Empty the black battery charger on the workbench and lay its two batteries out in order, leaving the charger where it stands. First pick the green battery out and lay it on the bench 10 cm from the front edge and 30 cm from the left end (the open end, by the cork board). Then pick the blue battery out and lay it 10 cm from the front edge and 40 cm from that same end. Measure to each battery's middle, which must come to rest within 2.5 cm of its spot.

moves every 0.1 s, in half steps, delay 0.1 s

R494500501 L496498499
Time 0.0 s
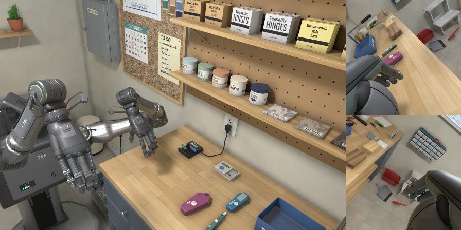C531 R437638396500600500565500424114t518487647i525624648m505625649r485625645l467623622e363648423 L465695499500600500435500576115t518513647i525376648m505376649r485375645l467377622e482696573

Lm500502500
Li498500500m500523498r500512501l500503502
Li495500500m500552482r500549492l502526508
R496498501 Li494500499m502562455r502569465l507563495
Lm503543451r503556438l509570461
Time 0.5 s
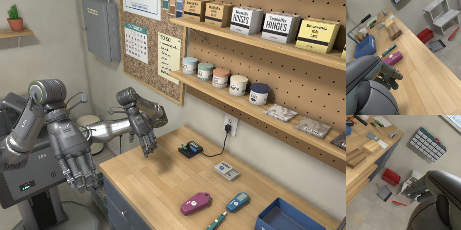C531 R437639396500600500565500424114t518487647i525624648m505625649r485625645l467623622e363648423 L465695499500600500435500576104t518513647i523376648m504406644r485397645l467387627e482696573

Lm502517467r503524447l506542446
Ll501510460
Lm500501493l500499485
Lm500500494l501500497
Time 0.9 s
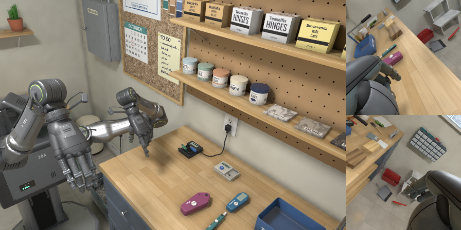C531 R437638397500600500565500424114t518487647i525624648m505625649r485625645l467623622e363647423 L465695499500600500435500576083t518513647i519376647m507448594r488453580l475455577e482696573

Ll501500498
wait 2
Ll500499499
L498498502t500499500i499504501l500499498
L503502507502500498500t500496501i499510502
